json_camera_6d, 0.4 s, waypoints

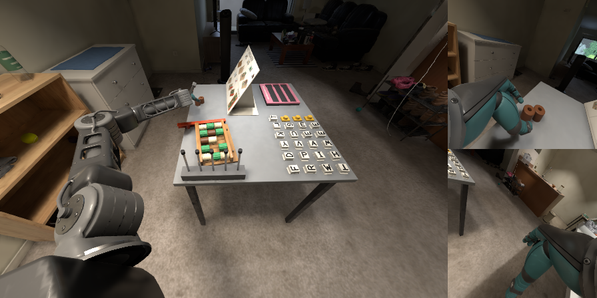R 409 470 112, 0 66 75, 89 -34 30, 96, tips 15 -12 123, 21 106 124, 4 106 125, -13 107 122. L -178 -308 913, 45 -4 89, 79 48 -38, 28, tips 15 -17 124, 15 -77 125, 6 -43 74, -10 -40 66. Base. Head 63 49. Camera 557, 0 -66 -75
{"right": {"position": [0.409, 0.470, 0.112], "rotation": [-0.454, -0.670, 0.588, 0.891, -0.341, 0.300], "gripper": 0.096, "thumb": [0.015, -0.012, 0.123], "index": [0.021, 0.106, 0.124], "middle": [0.004, 0.106, 0.125], "ring": [-0.013, 0.107, 0.122]}, "left": {"position": [-0.178, -0.308, 0.913], "rotation": [0.413, -0.875, -0.253, 0.789, 0.483, -0.380], "gripper": 0.028, "thumb": [0.015, -0.017, 0.124], "index": [0.015, -0.077, 0.125], "middle": [0.006, -0.043, 0.074], "ring": [-0.010, -0.040, 0.066]}, "base": [0.000, 0.000, 0.000], "head": [1.100, 0.850]}

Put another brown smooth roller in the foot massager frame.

{"right": {"position": [0.410, 0.470, 0.112], "rotation": [-0.454, -0.670, 0.588, 0.891, -0.341, 0.299], "gripper": 0.096, "thumb": [0.015, -0.012, 0.123], "index": [0.021, 0.106, 0.124], "middle": [0.004, 0.106, 0.125], "ring": [-0.013, 0.107, 0.122]}, "left": {"position": [-0.190, -0.322, 0.940], "rotation": [0.332, -0.889, -0.316, 0.812, 0.440, -0.383], "gripper": 0.027, "thumb": [0.015, -0.018, 0.124], "index": [0.015, -0.076, 0.125], "middle": [0.006, -0.043, 0.074], "ring": [-0.010, -0.040, 0.066]}, "base": [0.000, 0.000, 0.001], "head": [1.098, 0.851]}
